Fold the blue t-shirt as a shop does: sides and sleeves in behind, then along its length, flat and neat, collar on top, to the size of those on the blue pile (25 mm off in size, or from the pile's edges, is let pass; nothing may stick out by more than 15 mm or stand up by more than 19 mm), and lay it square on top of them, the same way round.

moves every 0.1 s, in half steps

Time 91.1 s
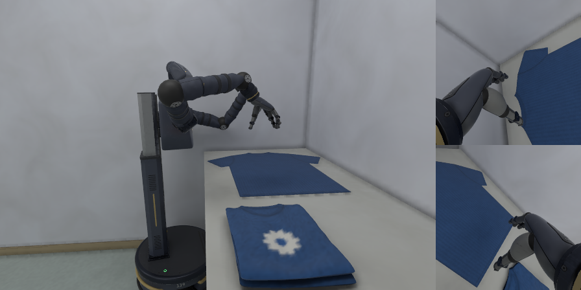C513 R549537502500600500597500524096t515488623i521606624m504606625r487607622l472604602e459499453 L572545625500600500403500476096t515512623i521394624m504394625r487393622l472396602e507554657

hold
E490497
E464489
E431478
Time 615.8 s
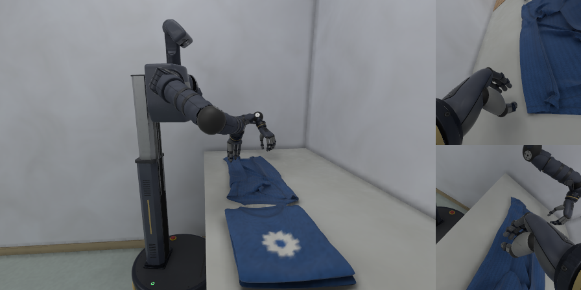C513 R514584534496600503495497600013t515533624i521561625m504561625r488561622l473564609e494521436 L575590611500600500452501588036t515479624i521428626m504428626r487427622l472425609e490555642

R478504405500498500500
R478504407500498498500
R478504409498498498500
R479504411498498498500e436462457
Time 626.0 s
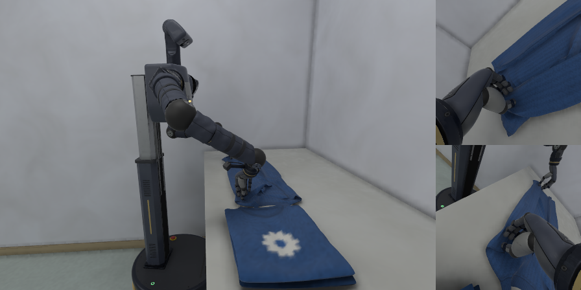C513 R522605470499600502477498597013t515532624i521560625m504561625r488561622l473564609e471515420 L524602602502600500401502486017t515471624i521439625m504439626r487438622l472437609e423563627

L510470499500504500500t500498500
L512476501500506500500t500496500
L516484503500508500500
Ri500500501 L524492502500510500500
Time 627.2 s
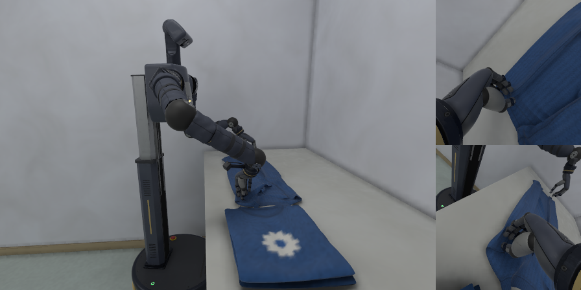C513 R522605470499600502477498597013t515532624i521560625m504561625r488561622l473564609e471515420 L548596604501600500401501512013t515467625i522439625m504439626r487438622l472437609e451565639

L557500505500516498500
L550500504500514500500
Rt500499501 L543500504500514500500
Rm499500500 L535500505500514500500
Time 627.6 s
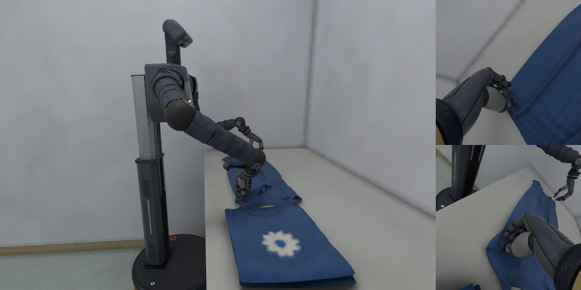C513 R522605470499600502477498597013t515533624i521561625m504561625r488561622l473564609e471515420 L560596605502600500403501525013t515467625i522439625m504439626r487438622l472437609e462563642

Ri499501500 L528504504500512500500
L522512502500510498500
Rt500499500 L518522501500510498500
L514530501500508500500
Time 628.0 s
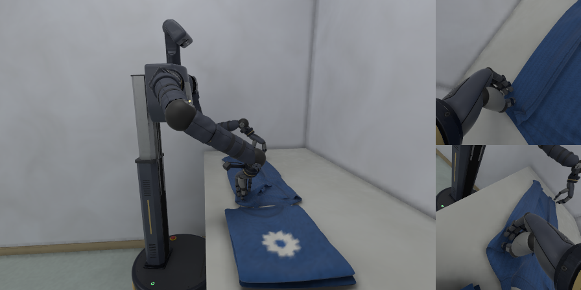C513 R522605470499600502477498597013t515533625i520561625m503561625r488561622l473564609e471515420 L564600606502600500405502533013t515467624i522439625m504439626r487438622l472437609e467562643

Ri501501500 L512532503500506500500
Rm501501500 L508532501500506500500
L504524500500506500500
L502512500
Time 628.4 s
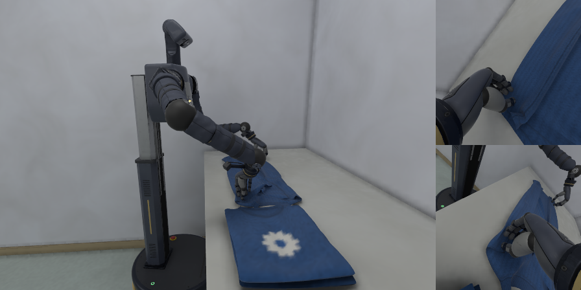C513 R522605470499600502477498597013t515533625i521561625m504561625r488561622l473564609e471515420 L566605606502600500407501536013t515467625i522439625m504439626r487438622l472437609e469562643

Ri500500501
Rm500500501 Li499500500
hold
L502502502
L504502502500502500500m500500499
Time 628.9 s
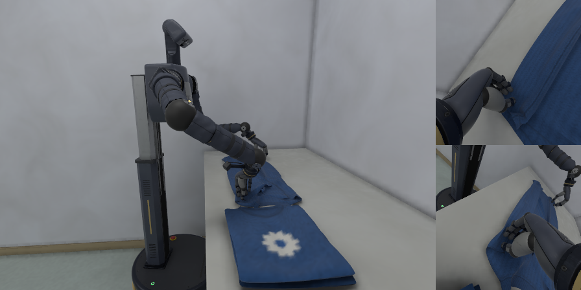C513 R522605470499600502477498597013t515533625i521561626m504561626r488561622l473564609e471515420 L566605606502600500407502537013t515467625i521440625m504439626r487438622l472437609e469562643

L508502503500504500500
L512502505500506500500i500499501
Rm499500500 L514500505500506500500
L512502505500506500500m500500501
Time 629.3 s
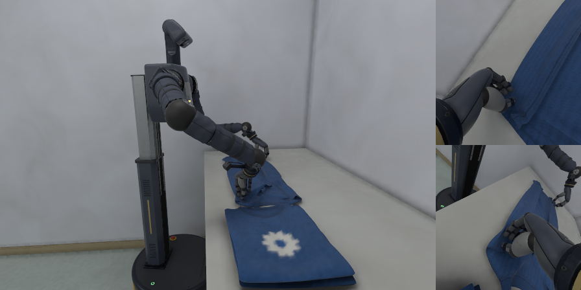C513 R522605470500600502477498597013t515533625i521561626m504561626r488561622l473564609e471515420 L568605607502600500408502540013t515467625i521439626m504439625r487438622l472437609e471561644

Ri500500499m500500499 L510502503500508500500
L510500503500506500500i501499500
L508502503500504500500
Rt501499500i500501500
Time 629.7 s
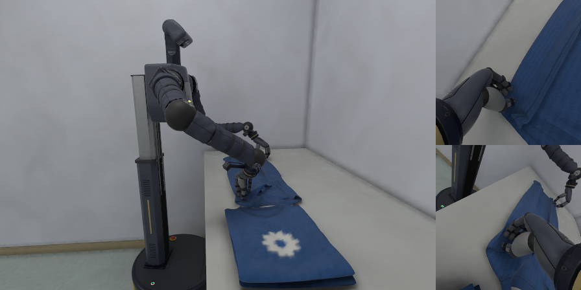C513 R522605470499600502477498597013t515533625i521561625m504561625r488561622l473564609e471515420 L570605608502600500410502544013t515467625i521440626m504440625r487438622l472437609e473559645

Li500499500
Lm500499500
hold
L502502500t499500499e497508488
Le491522463
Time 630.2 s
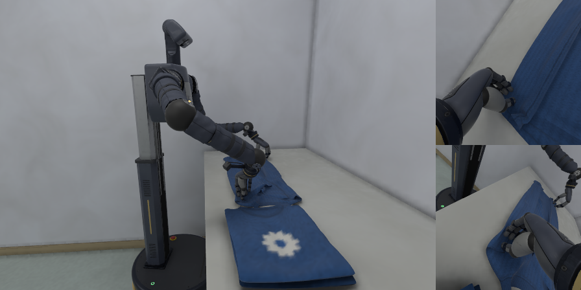C513 R522605470499600502477498597013t515533624i521561625m504561625r488561622l473564609e471515420 L570605608502600500410502544013t515467624i521439625m504439625r487438622l472437609e473560644

Ri500500501 Le489532441
Le488532429
Li499499500e492528424
Rt500499500 Lt500499500i500501500m500501500r500506500l500506500e498524424
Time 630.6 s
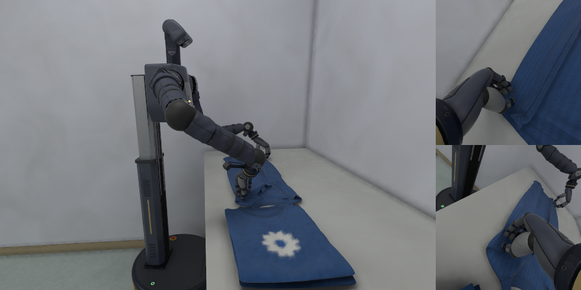C513 R522605470499600502477498597013t515533624i521561626m504561625r488561622l473564609e471515420 L570605608502600499410502544013t515467624i521439625m504439625r487438622l472437609e471566630

Lt501494499i500504499m500502499e502520422
Lt502489497i500507498m500503499e504514421
Lm500503499r500503500e505508443
Lt500497499i500502499l500501500
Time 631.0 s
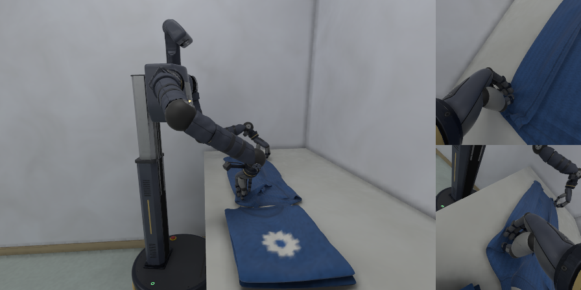C513 R522605470499600502477498597013t515533624i521561626m504561625r488561622l473564609e471515420 L570605607502600499410502544001t516459622i521444624m504442624r487444622l472443609e472570615

Lt500502501
Rm500500501 Lt499504502i500499501m500499501l500501500
Ri500501500 Lt499504502
Ri500501499 Lm500500501r500501500l501501500
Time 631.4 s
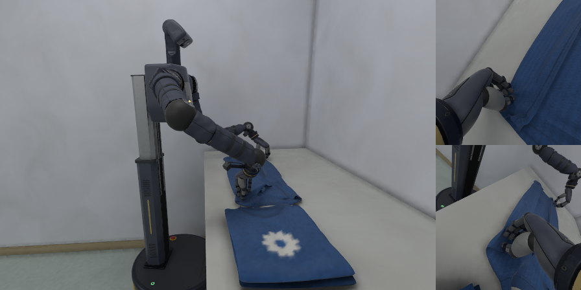C513 R522605470499600502477498597013t515533624i521561626m504561625r488561622l473564609e471515420 L570605608502600500410502544004t515462623i521444625m504442625r487446622l472444609e472570615

Rt500499501 Lr500502500l501502500
Lm500501500
R500490500 L500496500r500502499l500502500
R500472498 L500486500t500501500e501498512
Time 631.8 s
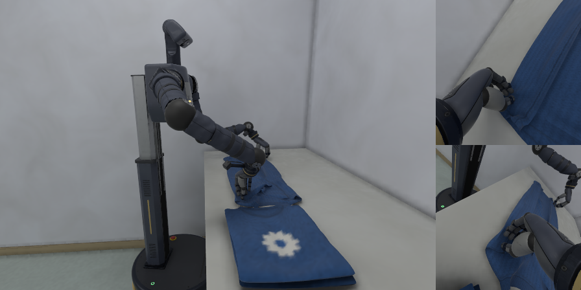C513 R522604470499600502477498597014t515532625i521561625m504561626r488561622l473564609e471515420 L571605607502600500410502544005t515463624i521444625m504443625r487448621l473446609e472570615

R502460500i500500501 L500480500e502496522
R500456500t500501500 L498476500500502500500t500501500e502496524
R500462502i500499500 L498474500t500504501i500495501m500496501r500491500l498490500e504496524
R500472504 L500474500e504494524
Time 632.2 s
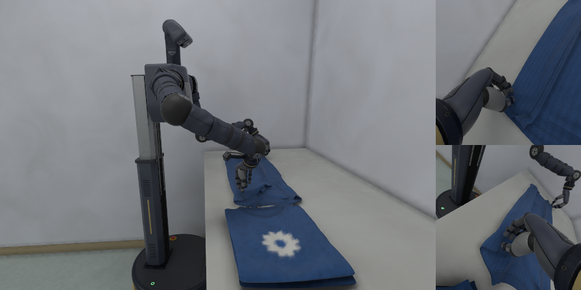C513 R522595470500600502477498597013t515533625i521561625m504561626r488561622l473564609e469511418 L570599607502600500411502545010t515466624i521441625m504441626r487444621l471441610e472569620

R499476510500502500500 L502478500498502500500i500497500m500497500r500492501l500494500e506494524
R498480520 L502482500498506500500l502498500e506494524
R497480534500502500500 L500484500500508500500e506494522
R498480544 L500484500500508498500
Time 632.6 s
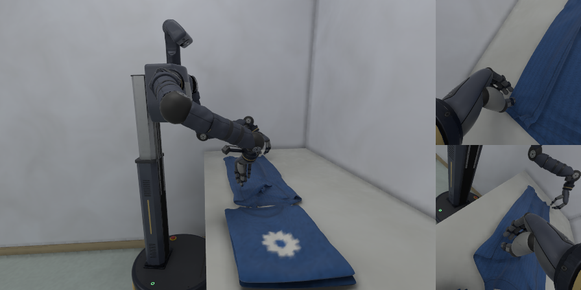C513 R522591476500600502478498598013t515533625i521561625m504561626r488561622l473564609e469509417 L571595607502600499413502549013t515467625i521440625m504439625r487439622l473437610e473568624

R497482556498502500500e516496505 L500486502498510498500
R495482567498504500500e523498508 L500488502498512500500
R494482577e527504512 L500488502498512500500
R491486587500502500500e533510515 L500486502498512498500
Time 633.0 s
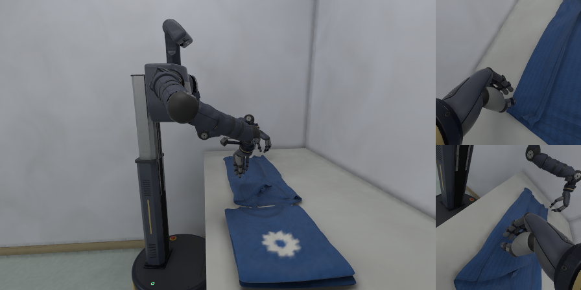C513 R521587491500600500480500598013t515533625i521561625m504561626r488561622l473564609e473509419 L571592608503600498417503556013t515467625i521439625m504439625r487439622l473437610e475566627

R492488595500504500500 L500486502498514498500
R492488599 L500486502500514500500
R492488599500502500500 L500486502500512500500
R490492597500502500500 L500488504498512498500
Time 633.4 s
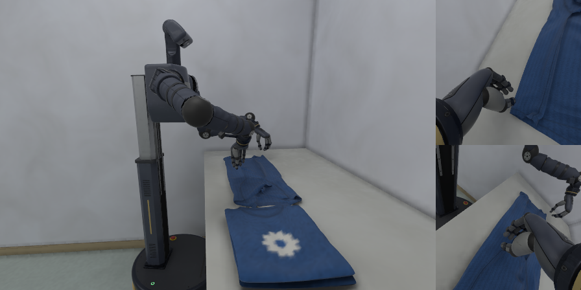C513 R519585509499600500482500598013t515533625i521561625m504561626r488561622l473564609e483513425 L571590608503600497422504563013t515467625i521439625m504439625r487439622l473437610e477565630

R492494593500504500500e554516542 L498488504498514498500
R491494587500504500500e552514544 L498488504498514498500
R493496583502504498500e548516546 L500488504498514500500
R493498581502504498500 L500490504498514500500
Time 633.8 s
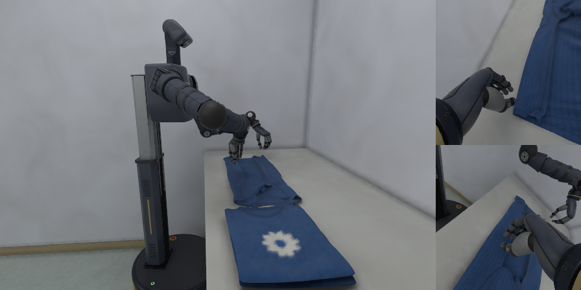C513 R517584531500600500485500599013t515533625i521561625m504561626r488561622l473564609e495517434 L571587609504600495430506572013t515467625i521439625m504439625r487439622l473437610e479563633

R495496581500504500500 L500490504498514498500
R493496579500504500500 L500492504500514498500
R493498579500506500500 L500492504500514500500
R492498577 L500492504498514500500
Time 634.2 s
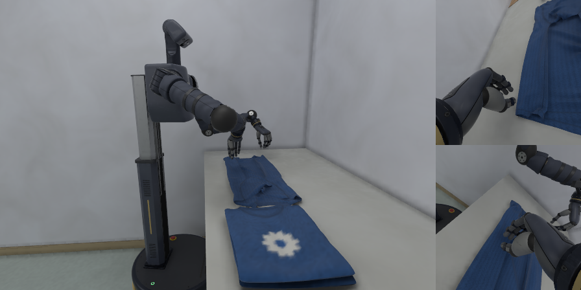C513 R516583546499600499488500599013t515533625i521561625m504561626r488561622l473564609e504521446 L571585610504600495437507578013t515467625i521439625m504439625r487439622l473437610e481562635

R494498575502504500500 L500492504498512498500
R494498575502504498500 L500494506498512498500
R492498573500504498500 L500494506500512500500
R492498571500504500500 L500494506500512500500
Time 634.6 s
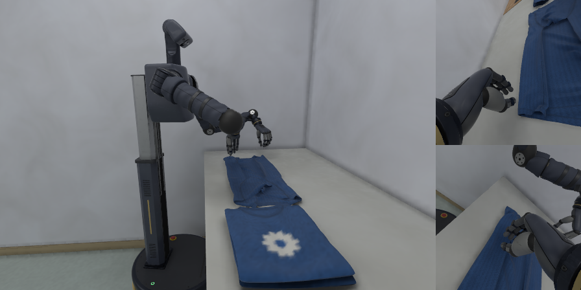C513 R515583564500600500491500600013t515533625i521561625m504561626r488561622l473564609e510526460 L571584611504600493446508584013t515467625i521439625m504439625r487439622l473437610e483560637

R494500569500504500500e521510560 L500496504498512498500
R495500565502504500500 L500498504498512498500
R495498561502504500500 L500496504498510500500
R495498559 L500496504500510500500
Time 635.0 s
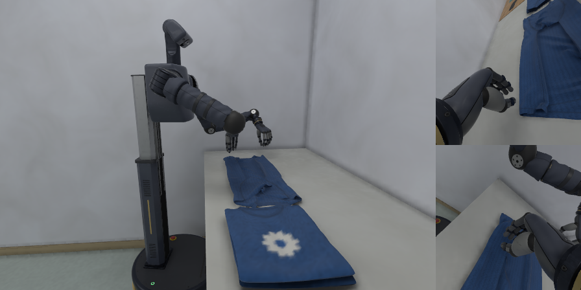C513 R514583578499600500494500600013t515533625i521561625m504561626r488561622l473564609e514528473 L571583612504600491453510588013t515467625i521439625m504439625r487439622l473437610e485559638

R495498557500502498500 L500498504500510498500
R494500553500504498500 L500500504500510498500
R494500549 L500498504498508500500
R496500545500502500500 L500498504498508500500
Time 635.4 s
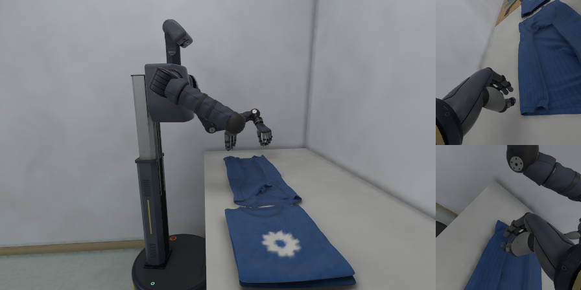C513 R513583589500600500496500600013t515533625i521561625m504561626r488561622l473564609e515530485 L571583613504599490459511591013t515467625i521439625m504439625r487439622l473437610e487557639

R497498540500502500500 L502498504500506500500
R497500538 L500500502500506500500
R498500526502502500500 L500500502500504500500
R497500510
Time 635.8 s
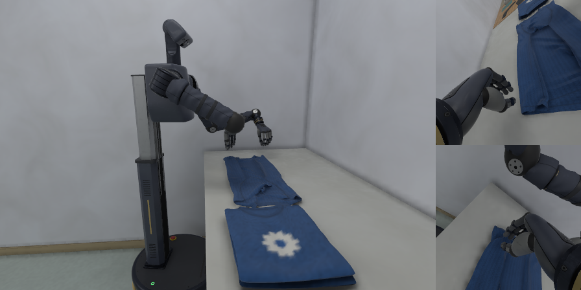C513 R513583596499600500497500600013t515533625i521561625m504561626r488561622l473564609e516531492 L571583613504599490463511592013t515467625i521439625m504439625r487439622l473437610e488557640

hold
hold
R500500500
hold
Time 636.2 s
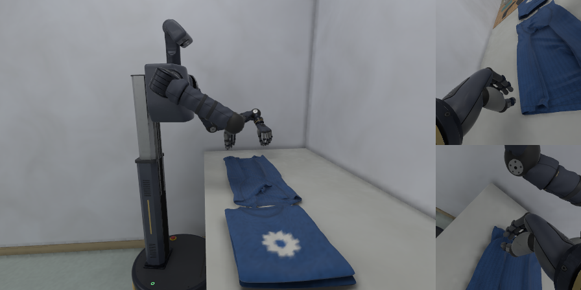C513 R512583596500600500497500600013t515533625i521561625m504561626r488561622l473564609e515531492 L571583613504599490463511592013t515467625i521439625m504439625r487439622l473437610e488557640

L498502500
R500512500e504506502 L498512500e500514498
R500528500e504524502 L500526500e502530498
R500538498e502538500 L500538498e502540500
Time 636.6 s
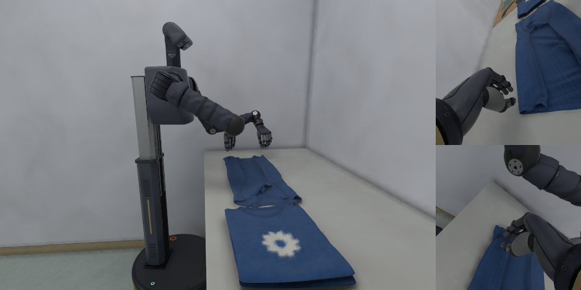C513 R512587596500600500497500600013t515533625i521561625m504561626r488561622l473564609e516534492 L571587613504599490463511592013t515467625i521439625m504439625r487439622l473437610e488560640

R500536500e500538500 L502538500e502538500
R500526500e500528500 L500526500e500528500
L500510500
hold
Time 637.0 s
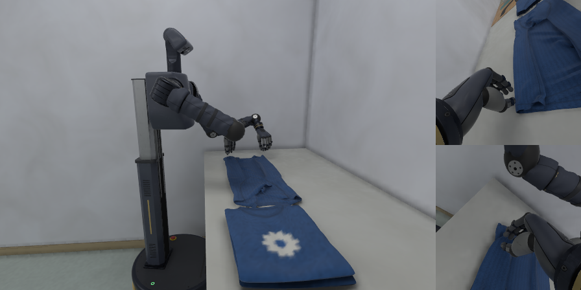C513 R512591596500600500497500600013t515533625i521561625m504561626r488561622l473564609e516540492 L571591613504599490463511592013t515467625i521439625m504439625r487439622l473437610e488566640

hold
hold
hold
R501502510498500500500t500495499i500505500m500505499r500505500l500505500e497506512 L498504504500502500500t500505500i500494500m500495500r500495500l500494500
R502502520t500490499i500510500m500510499r500509500l500509500e492514525 L495506508500504500500t500508500i500492500m500492500r500492500l500492500
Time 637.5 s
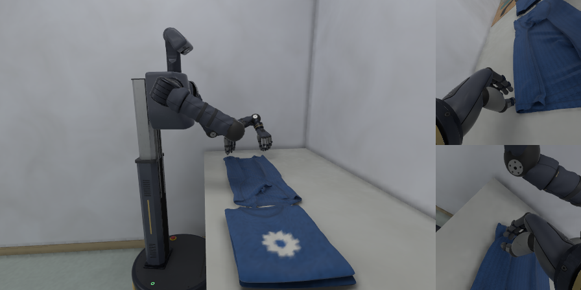C513 R513592597500600500498500600015t515532625i521562625m504562625r488562622l473565609e516540493 L571592613504599490463511592016t515468625i521438625m504438625r487437622l473436610e488565640

R502504528498500498500m500509500r500509500l500509500e487520533 L495508512498506500500
R503506532496500498500e489514537 L495512512498506500500
R503510532496500500500 L495514512500506500500
R503512532496500500500 L495516510500508498500
